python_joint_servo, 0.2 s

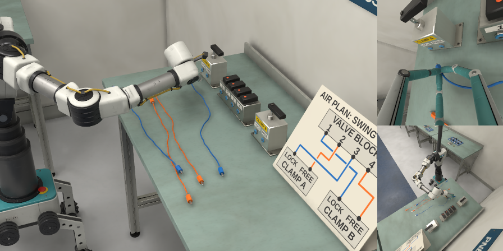R joints 88 65 -72 78 -60 63 -53, 718 -267 951, 40 63 -66, -35 -56 -75, 2, tips 0 -4 197, 8 3 199, -9 3 199. Torso joints 219. Base. Camera 64 -1983 1947, 29 78 -56, 93 -36 -1
arm.servo_j([1.541, 1.134, -1.264, 1.360, -1.041, 1.101, -0.930])
arm.gripper.move(0.002)
arm.move_thumb(0.000, -0.004, 0.197)
arm.move_index(0.008, 0.003, 0.199)
arm.move_middle(-0.009, 0.003, 0.199)
torso.move(0.219)
base.move(0.000, 0.000, 0.000)

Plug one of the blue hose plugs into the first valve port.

arm.servo_j([1.568, 1.307, -1.300, 1.627, -1.297, 0.861, -0.428])
arm.gripper.move(0.000)
arm.move_thumb(0.000, -0.003, 0.197)
arm.move_index(0.000, 0.000, 0.196)
arm.move_middle(0.000, 0.000, 0.196)
